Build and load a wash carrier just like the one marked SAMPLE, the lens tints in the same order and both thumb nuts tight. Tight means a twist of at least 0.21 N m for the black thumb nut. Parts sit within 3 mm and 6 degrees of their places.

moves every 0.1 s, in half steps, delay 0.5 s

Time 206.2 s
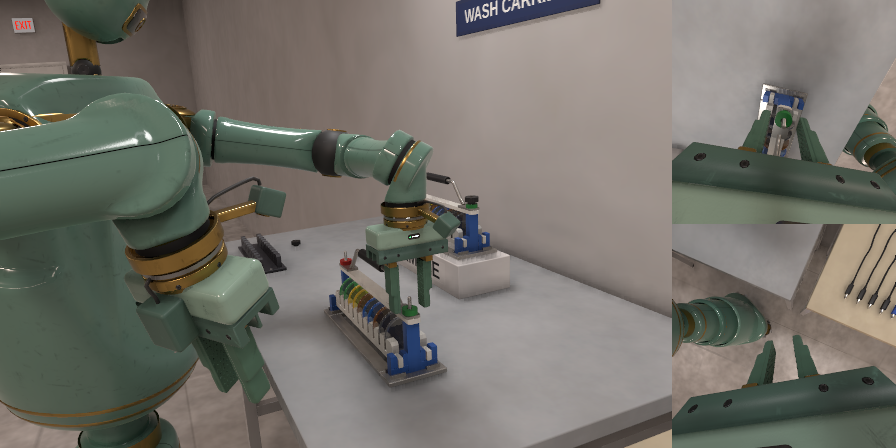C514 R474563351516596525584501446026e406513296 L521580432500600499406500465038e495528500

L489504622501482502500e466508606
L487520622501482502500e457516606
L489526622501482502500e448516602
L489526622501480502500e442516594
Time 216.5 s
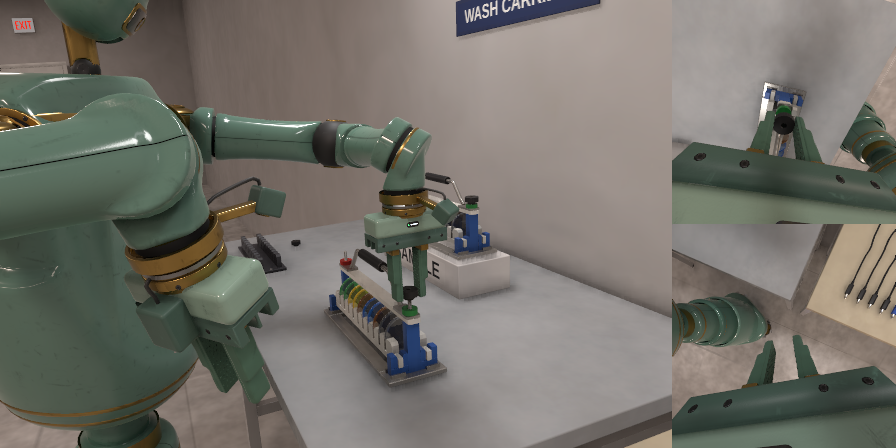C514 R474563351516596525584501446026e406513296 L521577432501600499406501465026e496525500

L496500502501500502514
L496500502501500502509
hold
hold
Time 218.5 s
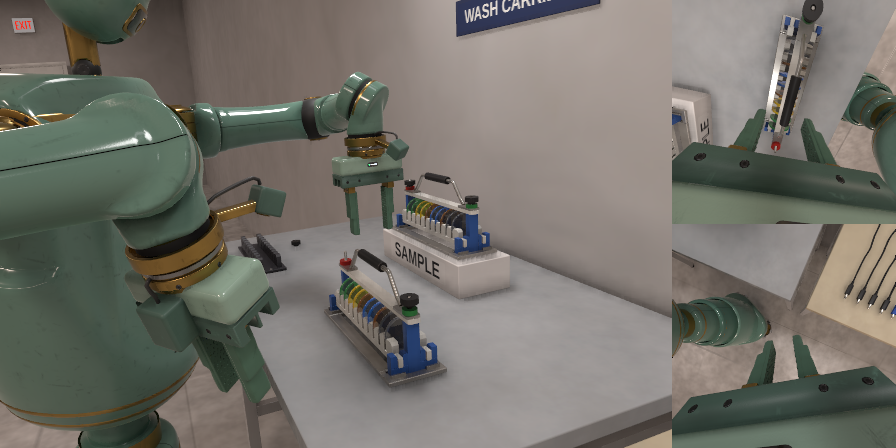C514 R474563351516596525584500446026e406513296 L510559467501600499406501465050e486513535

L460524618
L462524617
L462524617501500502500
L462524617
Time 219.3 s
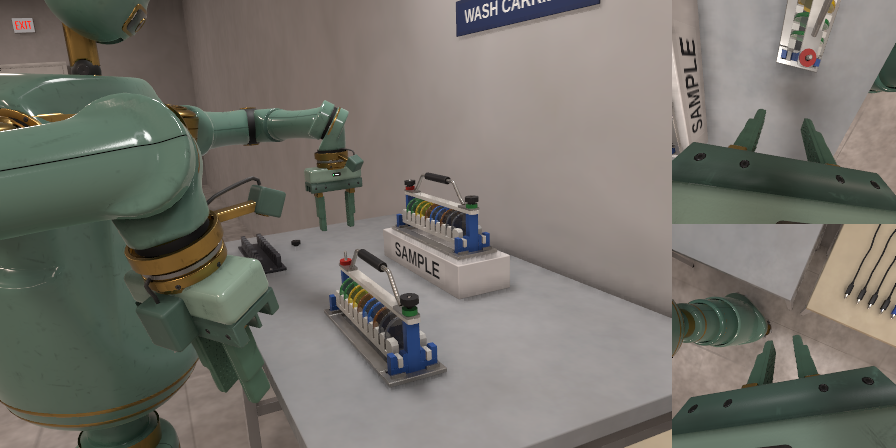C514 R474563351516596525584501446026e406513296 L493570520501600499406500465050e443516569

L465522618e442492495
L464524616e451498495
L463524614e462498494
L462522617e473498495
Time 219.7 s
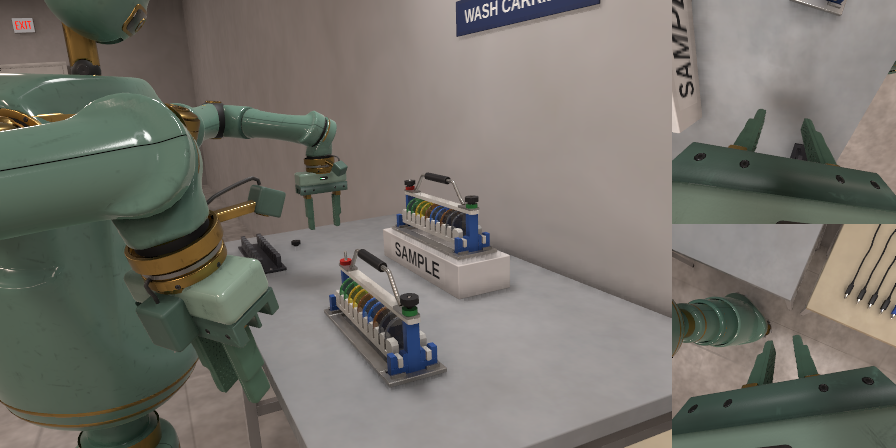C514 R474563351516596525584501446026e406513296 L485576545500600499406500465050e421511573

L464522616e483506497
L464524616e496508500
L464524616e505510502
L464524616e515514504
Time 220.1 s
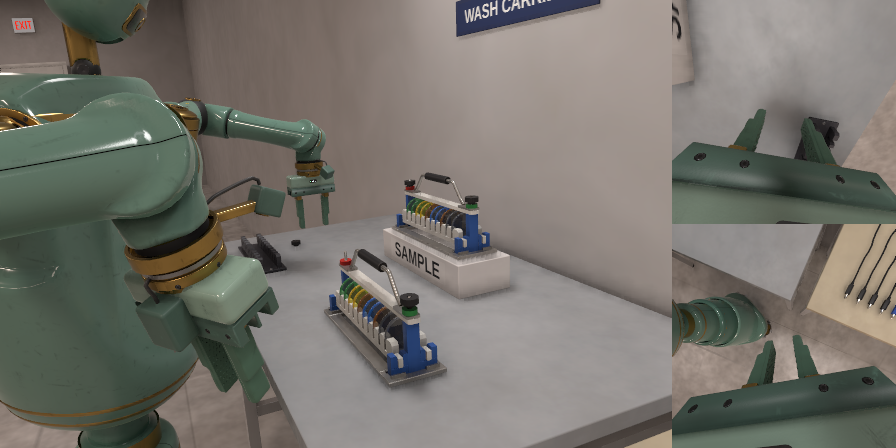C514 R474563351516596525584500446026e406513296 L477581570500600499406500465050e408508573

L467522613e528518506
L468522607e537522506
L476516590503500501500
L482512567
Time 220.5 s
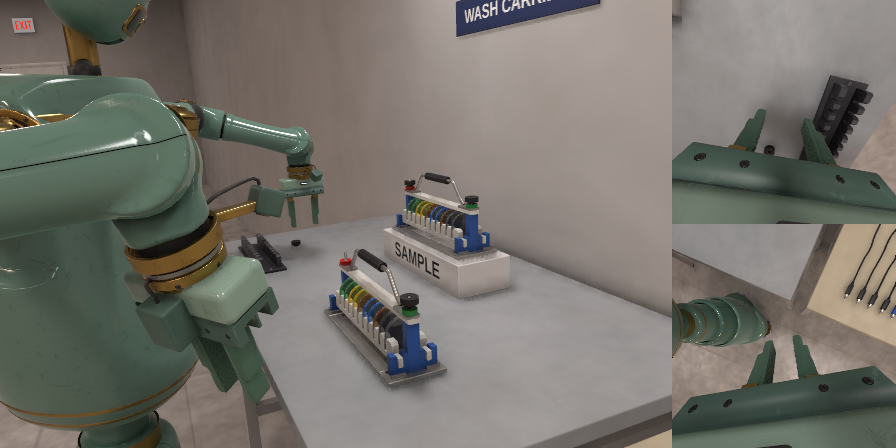C514 R474563351516596525584500446026e406513296 L468586595500600499406500465050e404509572

L491508540
hold
hold
L502498499
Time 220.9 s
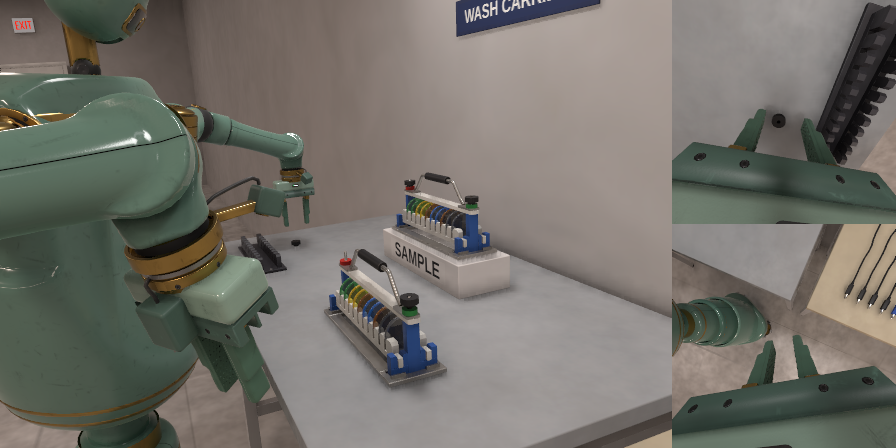C514 R474563351516596525584500446026e406513296 L460591619500600499406500465050e409512573

hold
L499508498
L500526496
L500542496
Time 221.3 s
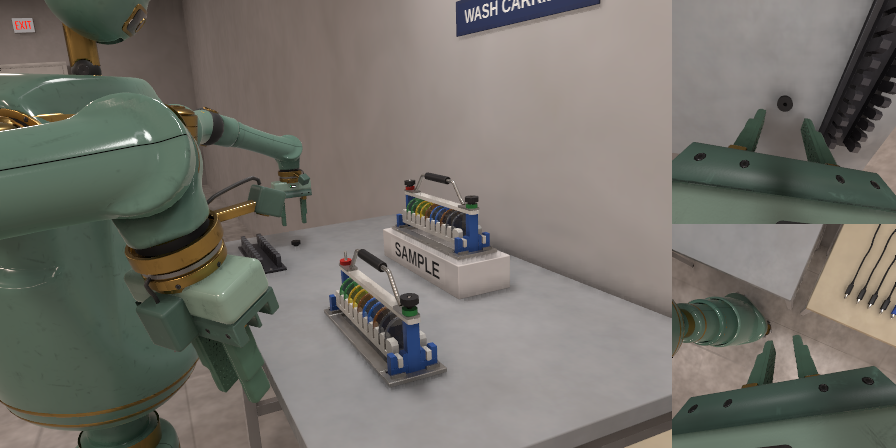C514 R474563351516596525584500446026e406513296 L459593626500600500406500465050e415514573

L500552496
L501550497499500498500
L499540498
L498528501
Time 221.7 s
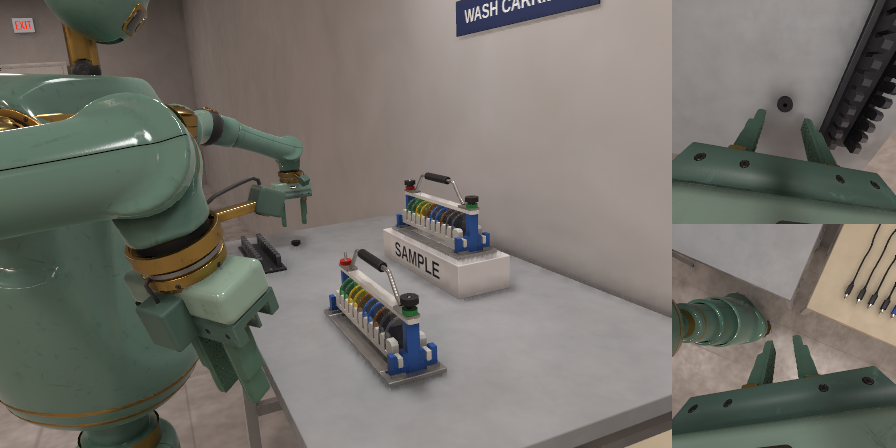C514 R474563351516596525584500446026e406513296 L458594626500600500406500465050e415514573

L498520501
L500510500
L500504500
L500500500
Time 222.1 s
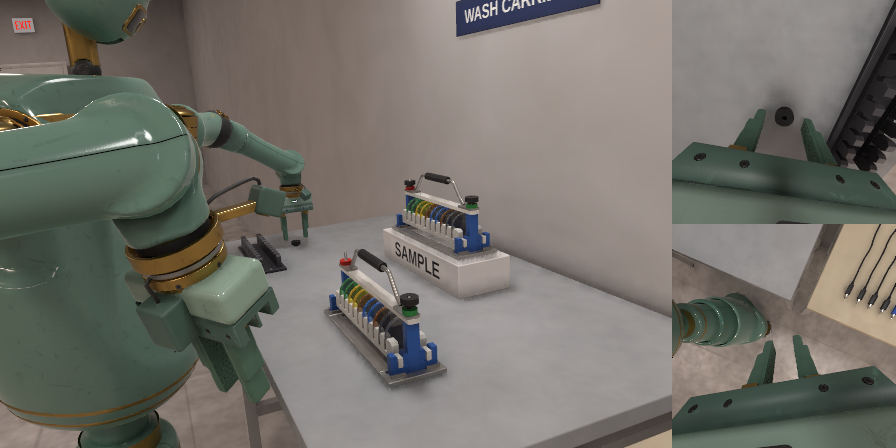C514 R474563351516596525584500446026e406513296 L459604625501600500406500465050e420516573

hold
L500498500500500500470
hold
hold
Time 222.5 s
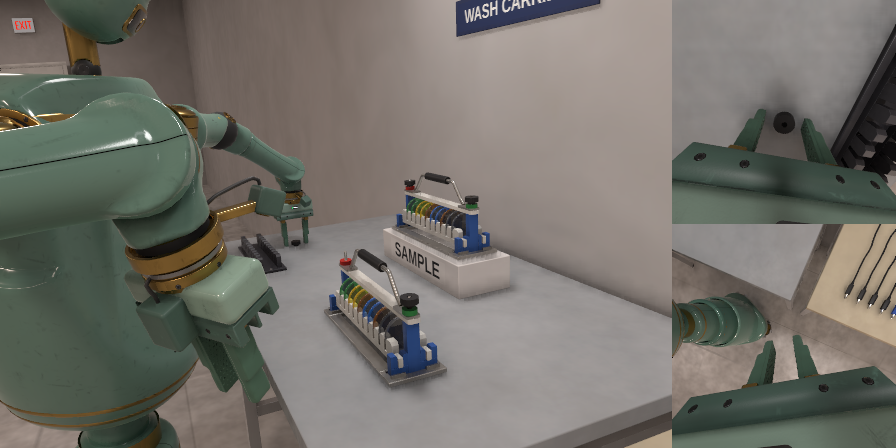C514 R474563351516596525584500446026e406513296 L459608625501600500406501465050e423517573

hold
L499488498
L499468498
L500456500
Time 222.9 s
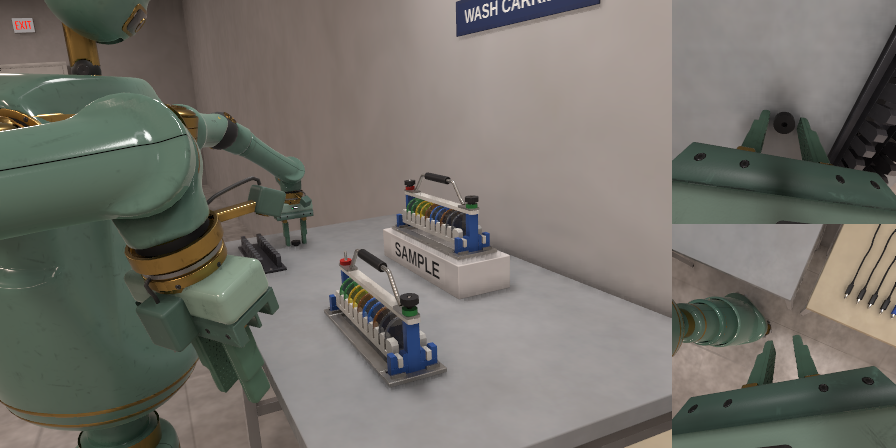C514 R474563351516596525584500446026e406513296 L459608626501600500406501465027e424517573

L500454500
L500466500
L500484500
hold
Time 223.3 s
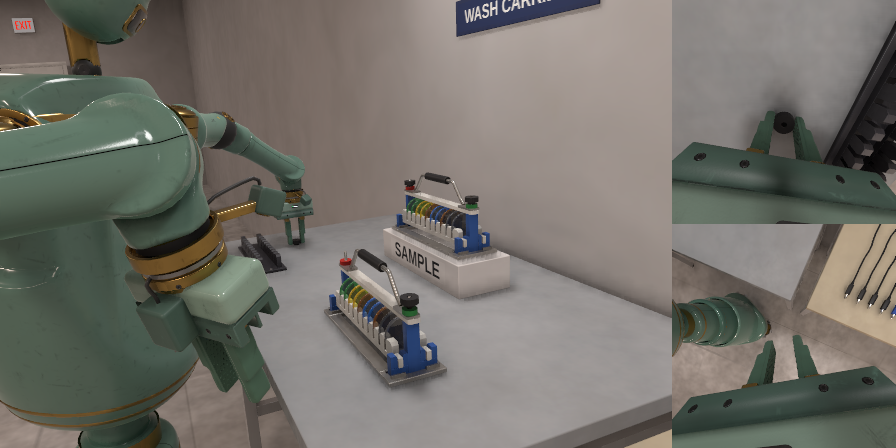C514 R474563351516596525584500446026e406513296 L459606625501600500406501465027e423517573

hold
hold
hold
L499500498
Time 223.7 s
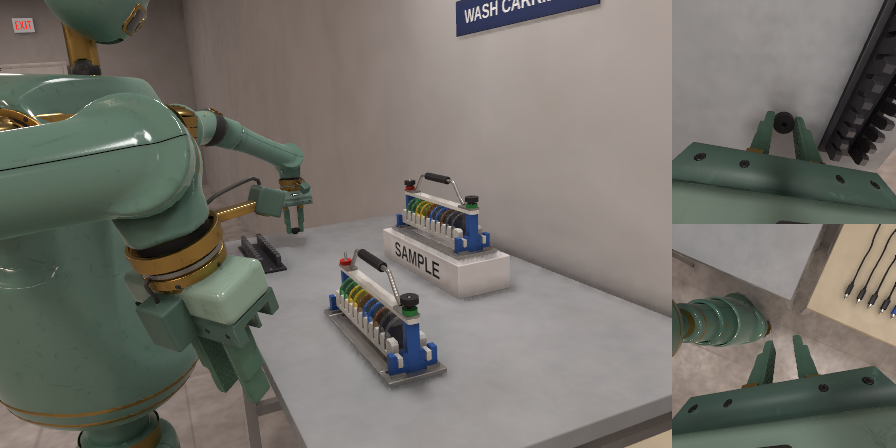C514 R474563351516596525584500446026e406513296 L459598625501600500406501465027e417515573

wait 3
L505494479500492500500
L514488455500480500500
L520480428500468500500
L527474406500458500500e455480495
L531472391500450500500e462480494
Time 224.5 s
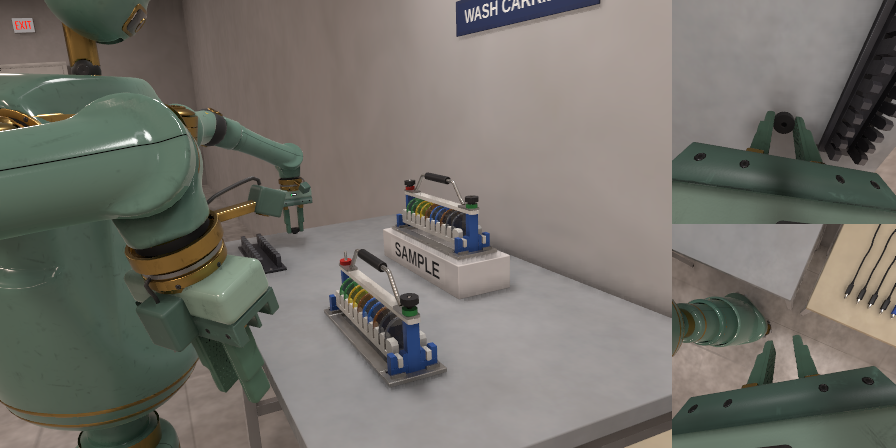C514 R474563351516596525584500446026e406513296 L459598625501600500406501465027e417515573

L533472386498448501500e473482495
L532472384496446502500
L534470385498446501500
L534472383498446501500
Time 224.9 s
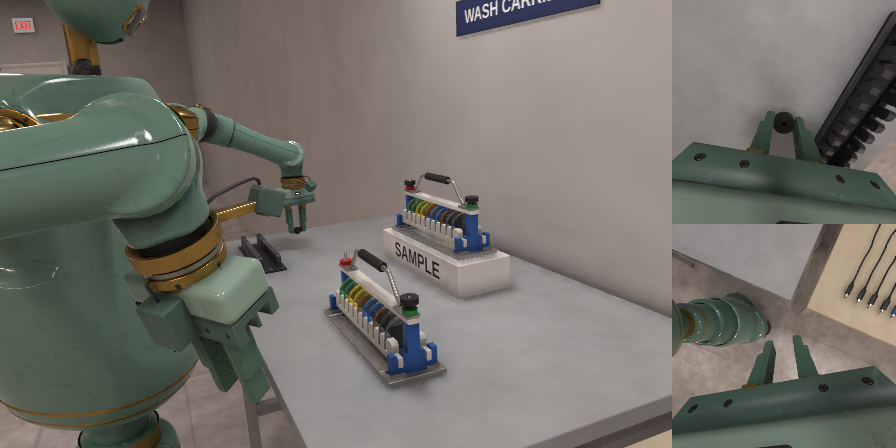C514 R474563351516596525584500446026e406513296 L461596617501600500412501452027e411512573

L534470383498448501500
L534470383498446501500
L533472386498446501500e531506505
L533472386498446501500e545514505
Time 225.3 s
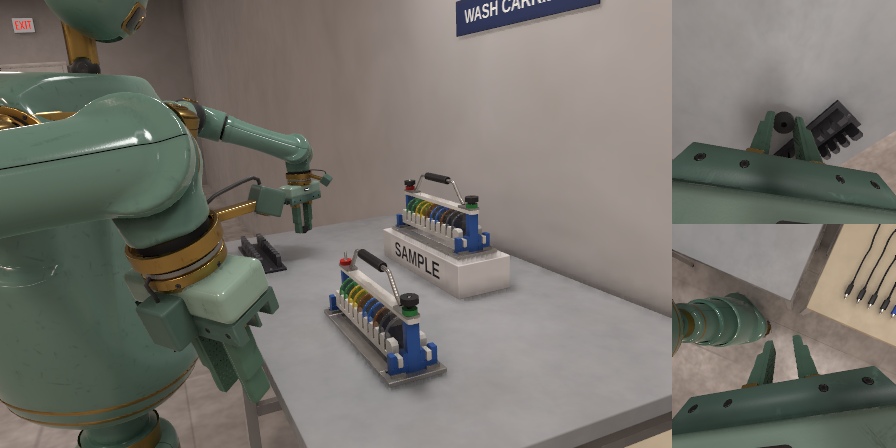C514 R474563351516596525584500446026e406512296 L469589590500600501440501420027e405508572

L534472383498448501500e552518506
L534472383498448501500
L534470385498446501500
L534470385500446500500
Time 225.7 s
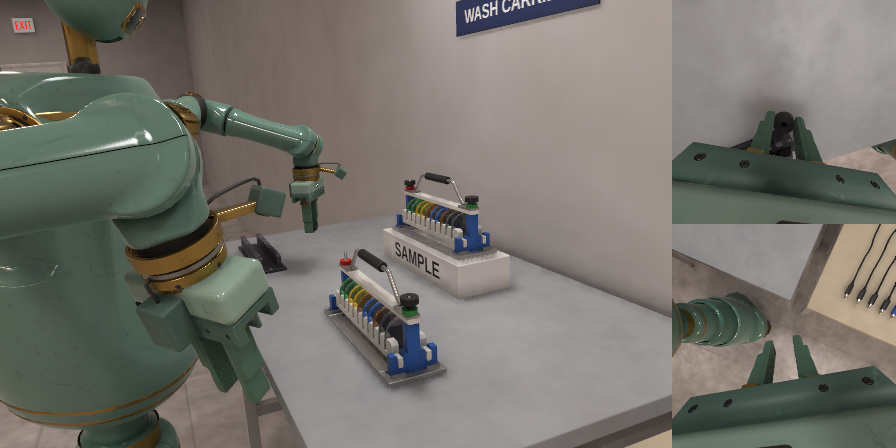C514 R474563351516596525584500446026e406512296 L477583566500600501475501403027e408505572

L534472385500446500500
L534472385500446500500e610540474
L534474385500446500500
L533478390500448500500
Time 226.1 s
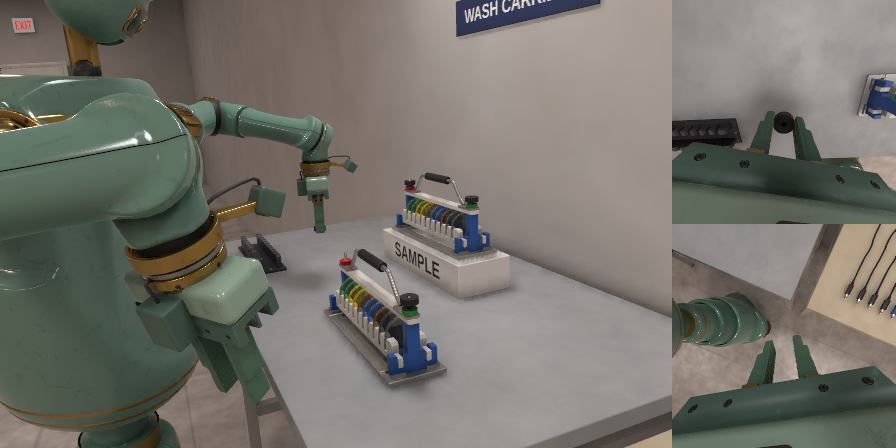C514 R474563351516596525584500446026e406513296 L484577541499600500514500401027e419508573

L529488401499454498500
L521500425499464498500
L514510451497474499500
L506510477498486501500
